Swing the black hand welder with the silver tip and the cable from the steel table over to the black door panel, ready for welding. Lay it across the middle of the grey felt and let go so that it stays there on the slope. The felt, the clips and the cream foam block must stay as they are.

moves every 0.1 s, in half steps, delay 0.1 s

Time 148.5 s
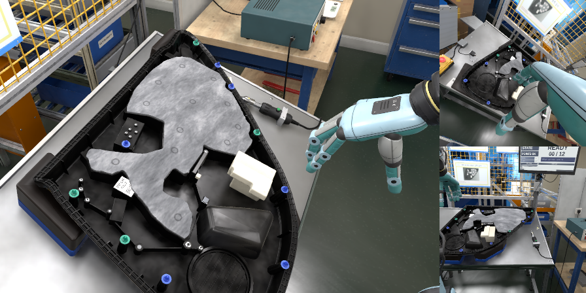C545 R552634366500600500407500538114t518487647i525624648m505625649r485625645l467623622e673636349

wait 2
Ri501500500r500488501l500497501
Ri502500500m502500500r500451492l502474508
Ri503500500r502430465l507437495
Rm502500500r503441437l509428462
Rr503473445l506454446
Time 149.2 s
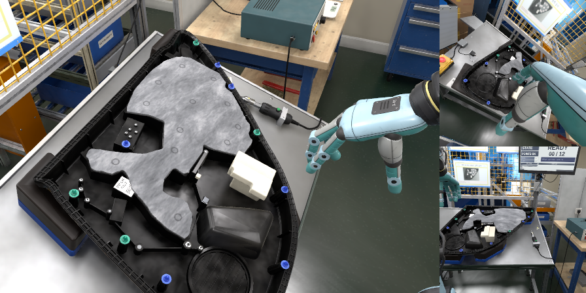C545 R552634366500600500407500538114t518487647i528624649m506625649r486562623l471574626e673636349

Rm501500500l501487457
Rl500500483
Rt500501500m500499500r500500498l500502495
R501504514500504502500l500501496
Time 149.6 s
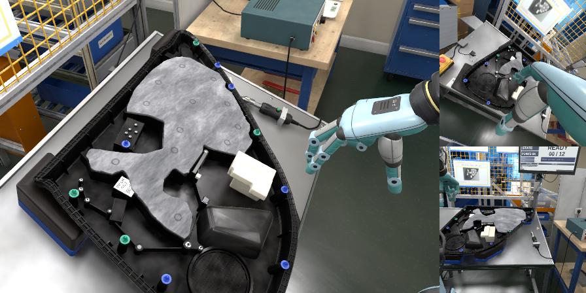C545 R552634366500600500407500538114t518487647i528624648m508625649r488548580l474545574e673636349

R506512534498508504500t500502501i500498501m500497500r500500499l500501497
R510524565498516506500m500498500l501500498
R514534593495522508500t500503501m500499500
R514540615497526512500t500501500i500498500
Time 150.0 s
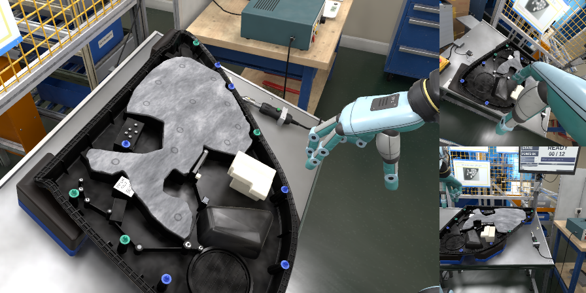C545 R552637373498600499410499543114t518489647i528622649m507622649r488548579l474546571e674637342

R518544627497530514500t500505501i500497501m500497500r500500499l500500499
R519546632497532514500t499500500i500499500m500498500r500501500l501500500
R519548634497534512500t500503501i500499500m500499500r500501500l501500500
R521548636497534512500t500511502i500494501m500495501r500500499l500500499
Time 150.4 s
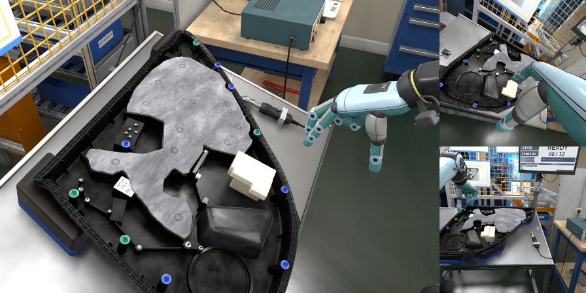C545 R555644394490599496418494557110t518492648i528619650m507620649r488548578l475546571e668638328

R519548636497532512500t500501500i500504499m500498500r500499500l500500501
R519548636497532512500t500501499i501504498m500495500
R519548634497532514500t500498498r500500501l500500501
R519550634497534512500i500500499m500496500
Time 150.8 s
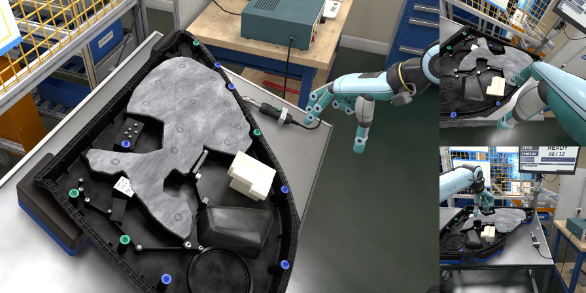C545 R557651413483598495429491570103t518496649i528617651m507617649r488547578l475546571e659637323

R519550634497534512500t500503500i500498499m500497500
R519548636497534512500t500504500i500496500m500496500
R519548636497532514500i500496500
R519548634497532514500t500504500i500495500m500496500
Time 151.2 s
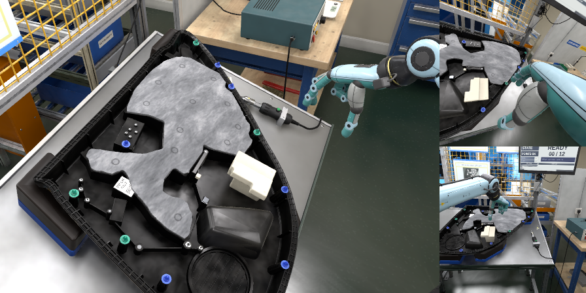C545 R560660439474596496446489584095t518500648i528614649m507612649r488548579l474546571e646634327

R517550633497532512500
R517550633497534512500t500503500i500496500m500497500
R517550633497534512500t500506500m500497500
R515550633497534512500t500517500i500493500m500492499r500501497l501501497
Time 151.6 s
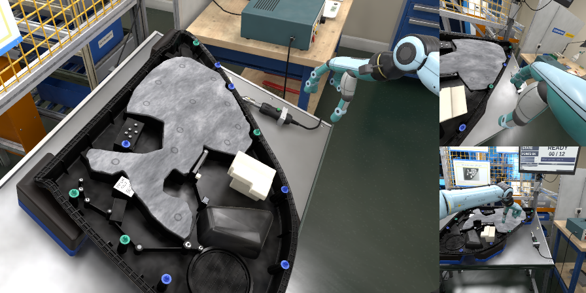C545 R562667459467595498461488591088t518503648i528610649m507608649r488548579l474546571e640632335

R515550633497532512500t500501500i500499500m500499500r500501500l501500500
R513552631497532514500t500499500i500498500m500498500r500500501
R511556631497532514500t500497500
R507560629497534514500i500496500m500497500
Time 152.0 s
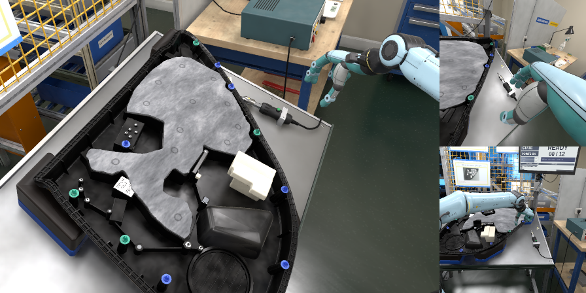C545 R564677484460591503482489598079t518509648i528606649m507604649r488548579l475546571e632631353

R504564627497534512500i500496500m500497500
R498572622495534512500t500502500i500496500m500496500
R490578618495532514500t499500500i500501500m500499500
R481586609497532514500t500512499i500495500m500494499r500500498l500500498
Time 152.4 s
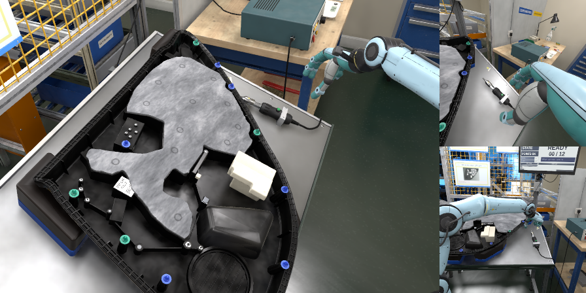C545 R565687506454589508502492600073t518511648i528601649m507600649r488548579l475546571e627633369

R471592600497532514500t500501500i500499500m500498500r500500499l500500499
R460602586497532514500t500502500i500496500m500496500
R451608573497532512500t500502500r500500501l500500501
R446600553497526510500t501512499i500495500m500495500r500500498l500500499
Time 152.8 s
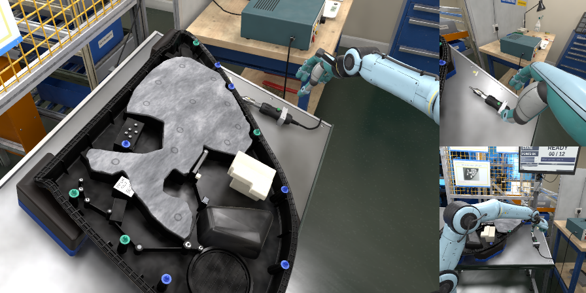C545 R561701521450586513518495598066t518515648i528599649m507597649r488548578l475546570e622636381

R448584535500516506500t500500499i500499500m500499500r500500501l500500501
R461560517t500499500
Rt499495500i500499499l500500501
Ri500498500
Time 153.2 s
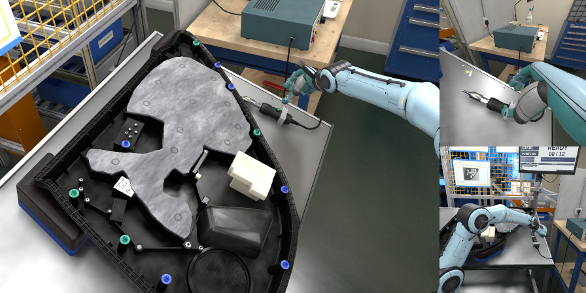C545 R552716528448584518529498596060t518518648i528597649m507595649r489548579l475546571e616640392

Rt500499500
R498502500
hold
R496504502
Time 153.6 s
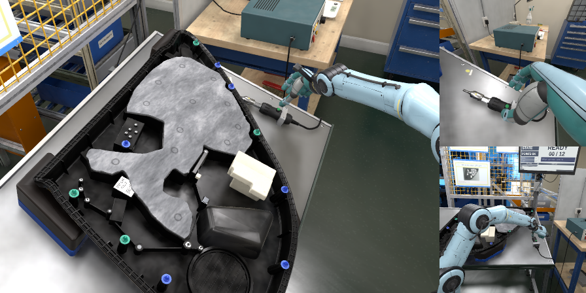C545 R552717528448584518530497595060t518517648i528595649m507595649r489548579l474546571e616640392

R488520503
R478540505t500501500i500499500m500499500
R467562508t500504500i500498500m500498500r500500499l500500499
R463574510t500502500r499500500l501500500
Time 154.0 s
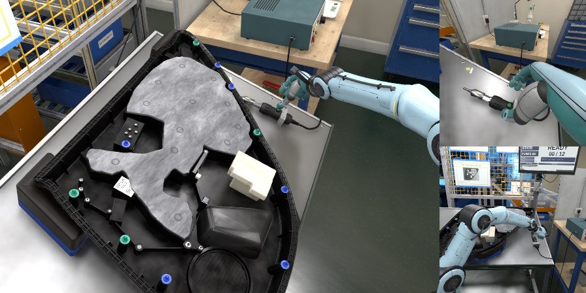C545 R549721529448584518529497596060t518517648i528594649m507595649r489548579l474546571e615641393

R467574510m501500500
R473568508t500507499i500495499m500496499r500500499l500500499
R482554505t500501500i500498500m500499500r501500500l500501500
R488540503t500502500i500498500m500499500l501500500
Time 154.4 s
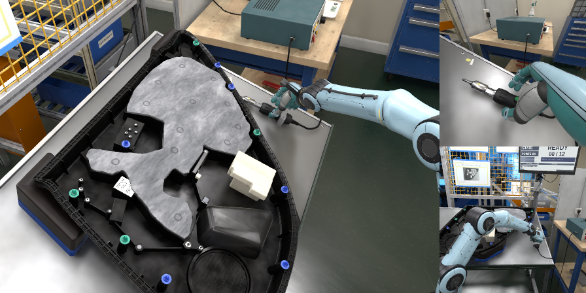C545 R543735531448584518529497596050t518523647i528590649m507591648r488548578l474547570e610647400

R494522502t501510499i500495499m500495499r500501498l501500498
Rt500499501i500499500m500499501r499500500l500499500
Rm500499501l500500501
Rt499498501i500500501m500500501
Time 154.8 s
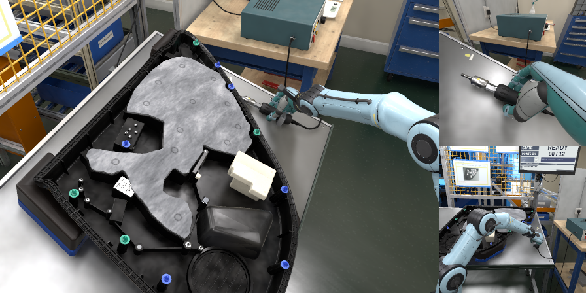C545 R543737531448584518529497596046t518525648i528588649m507589649r488548577l475546570e609648401

Rt500505500i500495500m500495500
R500500502t500510500i500491500m500492500
Rt500511500i500490500m500490500
Rt500511500i500501500m500489500
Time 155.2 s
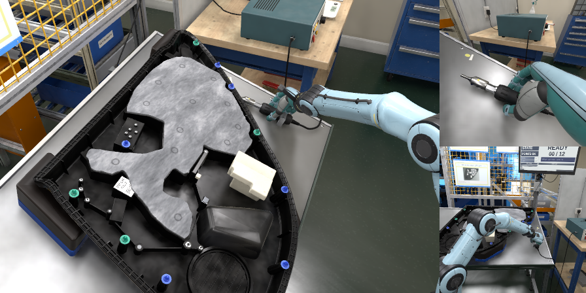C545 R543737531448584518530497595037t518529649i528583650m507583650r488548578l475547571e609648401

Rt501509497i499496498m500496498l500500499
Rt503525492i498488497m500490495r500501497l500500497
Rt504539484i498480494m499482491r500500496l501500497
Rt505541483i498479494m499481492l501501497
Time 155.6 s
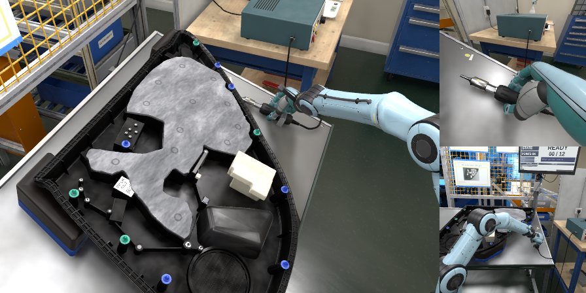C545 R543737531448584518530497596034t518530648i528582649m508583649r488548577l474547569e609648401

Rt505542483i498478494m499480492r500500497l501501497
Rr500500497l501501497
Rr500501497l500501497
R500500500r500501497l500500497
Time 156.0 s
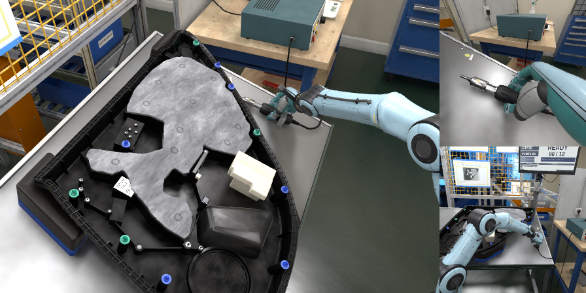C545 R543737531448584519530497595033t518531648i528582649m508582649r488548572l475548565e609648401

hold
Rr500501497l500501497
R502490498
R508474497
R515450493r500501498l500501499
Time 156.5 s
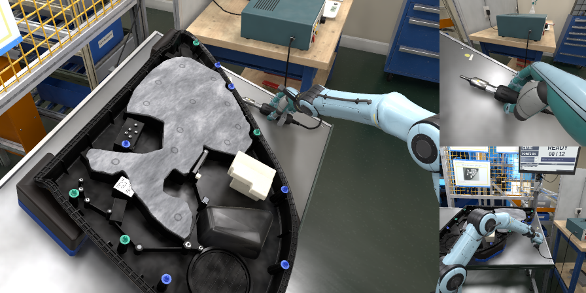C545 R543737531448584518530497595033t517531648i528582649m508583649r488549568l474549561e610648400

R523422491
R527400488500498500500
R529386484500496498500i497478493m499479491r499502499
R525380480500492496500
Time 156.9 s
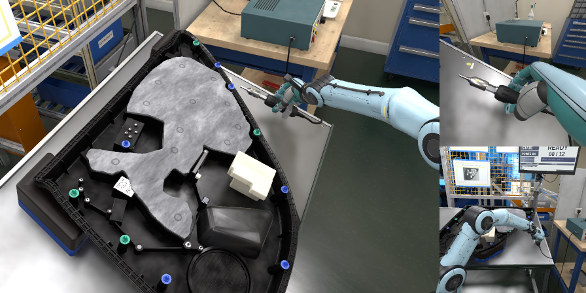C545 R547723529448583518529497596033t517531648i528582649m508583649r488550567l474550561e613642395

R520378477500490496500
R508380472500490494500
R494386468500490494500
R480402465500492494500
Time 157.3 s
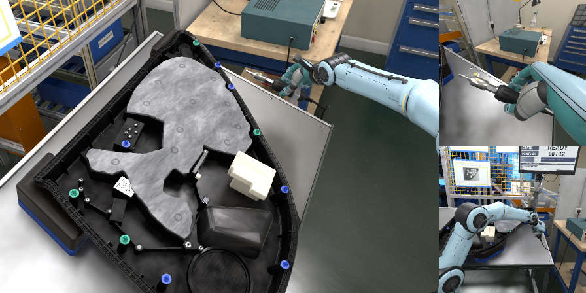C545 R549703525449585516524496597033t517531648i528582649m508583649r488552567l474550561e617638387

R472420466500492496500
R476446474
Rt507541483
hold
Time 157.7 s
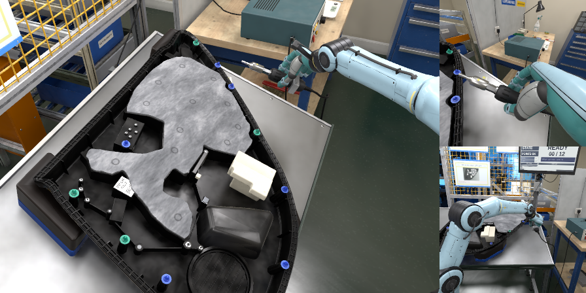C545 R545693520450585514520496598033t517531648i528582649m508583649r488552567l474550561e617636384

hold
R500494500
hold
R496494498
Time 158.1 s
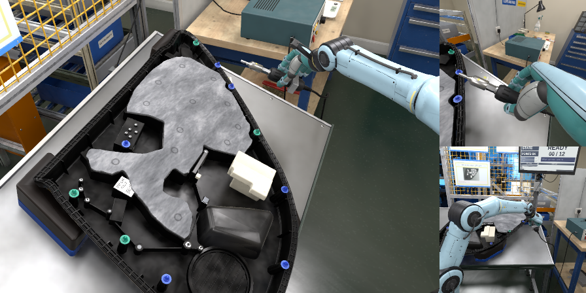C545 R545693520450585514520496598033t517531648i528582649m508583649r488552567l474550561e617636384

R477490486502496496500
R452484475502492494500
R423476459502488494500
R403470449501484492500t508541484m499478491
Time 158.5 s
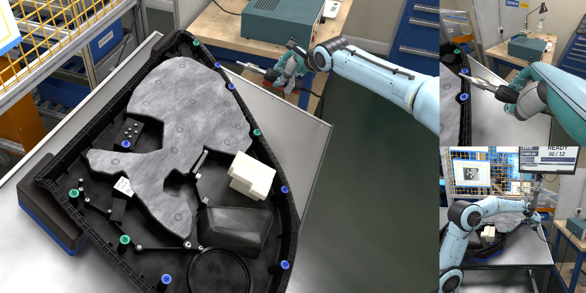C545 R538691517451586513516494599033t517531648i528582649m508583649r488552567l474550561e616636383

R390468441501482492500
R384466438501480492500
R382466438503480492500
R382468438503480492500
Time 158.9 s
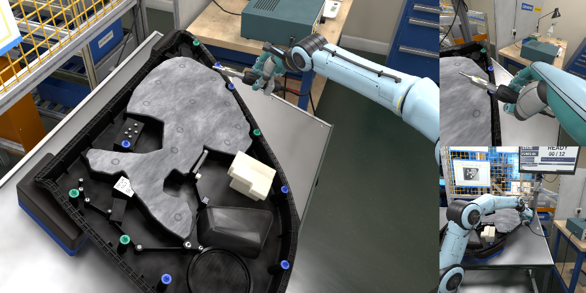C545 R519687506454588509505493600033t518531648i528582649m508582650r488552567l474550561e611636382

R382466438503480492500
R382464436500480494500
R382466438500480494500
R382468438500480494500
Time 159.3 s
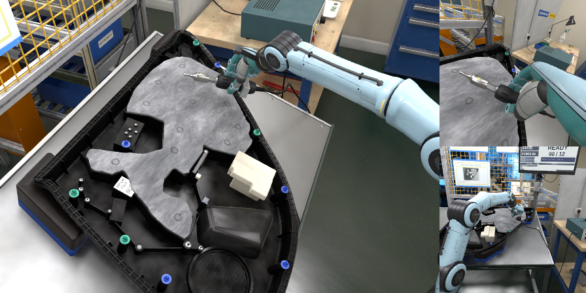C545 R499682495457590504493492599033t518531648i528582649m508582650r488552567l474550561e604637383

R382470438501482492500
R380474440503482492500
R381490444502484494500
R387506450500488496500
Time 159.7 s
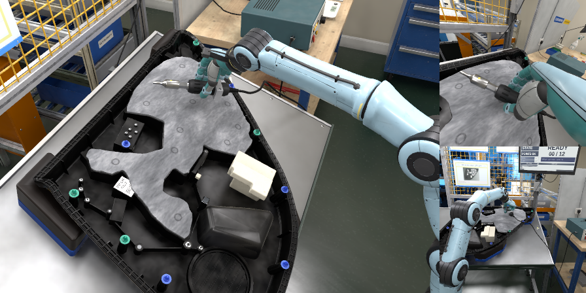C545 R482678486461592501484492598033t518531648i528582649m508582650r488552567l474550561e596640385

R408524464500492498500
R435538480
R462538493
R480530499
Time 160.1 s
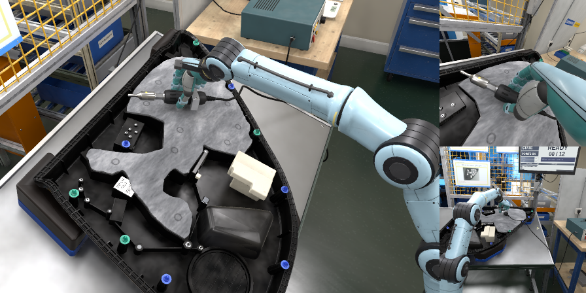C545 R466684480463593500479492597033t519531648i528582649m508582649r488552567l474550561e585644388

R492516499
hold
hold
hold
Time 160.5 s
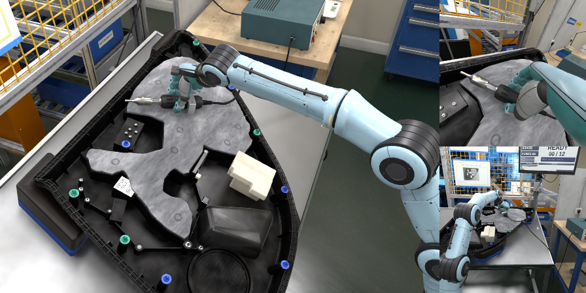C545 R465686480462593500479492597033t519531648i528582649m508582649r488552567l474550561e585645388

hold
R500502500500500502500t504534488i498482495m499483493
Rt501513497i499493499m500493498
Rt500499500i500501500m500501500
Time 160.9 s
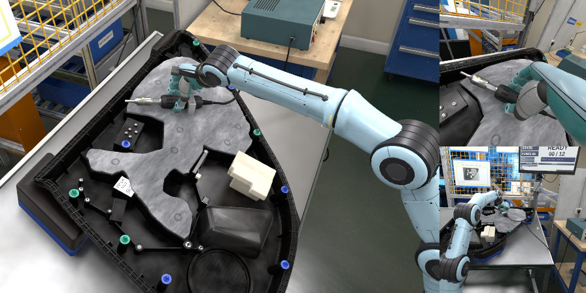C545 R465686480462592500479491597034t519530648i528582649m508582649r488552567l474550561e585645388

hold
Ri500501500m500501500
Rt501500500i500501500
Rt500498500i500502500m500502500
Rt500493499i500506499m500506499r500499502l500499502
Rt499492499i500507499m500508499r500497506l501498506
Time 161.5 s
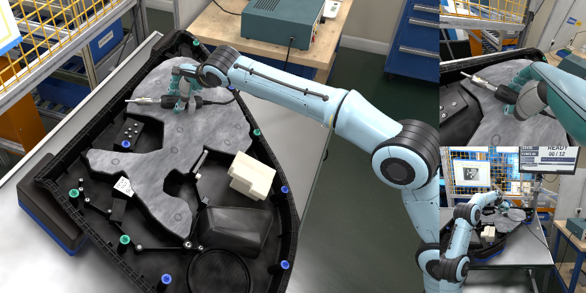C545 R465686480461592500479491597040t519527648i528585649m508585650r488552567l474550561e585645388

Rt499496500i500504500m500504500r500498504l500498504
R500498500m500501500r501497505l501498506
R506480498t500498500i500503500m500502500r501498504l501499505
R512458495t500499500i500501500m500501500r500498504
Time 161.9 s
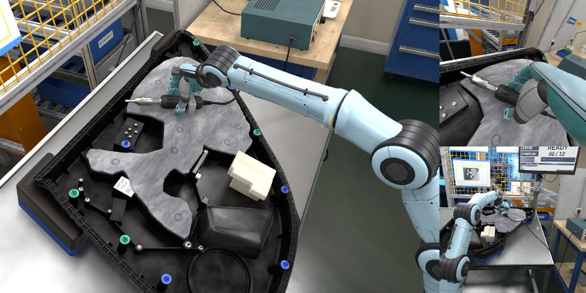C545 R465686480461592500479491597052t518521648i528590649m508591649r488549572l474547566e585645388

R525430490t500495500i500504500m500504500
R535412482t500498500i500501500m500501500r500500502l500500501
R550406471t500495500i500504500m500504500
R563412460t500499500i500501500m500501500r500501502
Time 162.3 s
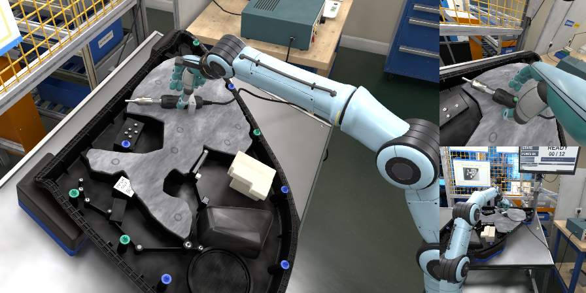C545 R469675479461592500479491597058t518518648i528594649m508594649r488547577l474547570e589642385

R573426451t500496500i500504500m500504500
R578440447t500499500i500501500m500501500
R569454451t500496500i500504500m500504500
R557468460
